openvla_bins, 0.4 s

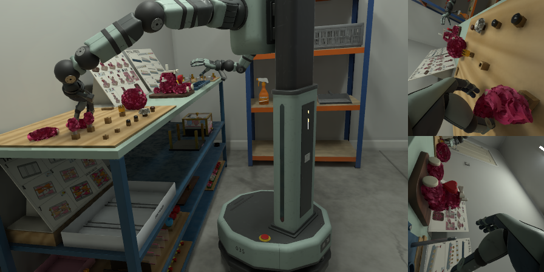R -44 -397 1805, -87 36 34, -48 -44 -76, 81, tips 13 -11 103, 18 89 104, 3 89 105, -11 90 102. L -419 -54 1032, -27 90 34, -20 29 -94, 54, tips 13 -6 104, 20 -73 105, 5 -73 105, -8 -34 55. Base. Camera 1026, -7 -96 -28

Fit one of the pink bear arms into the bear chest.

128 128 128 128 128 128 255 128 128 128 128 128 128 128 128 128 128 128 128 127 134 131 129 128 128 174 128 128 128 128 128 128 128 128 128 128 128 128 128 128 128
